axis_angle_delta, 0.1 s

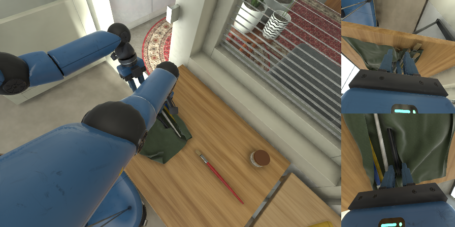R 503 47 26, -18 0 -98, -98 0 18, 22. L 504 161 59, 0 -40 -91, 100 0 0, 32. Base. Camera 293 -200 679, 35 27 -90, 76 -65 9

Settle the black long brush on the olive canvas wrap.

right position: 0.0 0.0 -0.2; rotation: 0.12 0.80 0.59 0.1
left position: 0.0 0.0 0.0; rotation: 0.73 -0.26 0.63 0.1
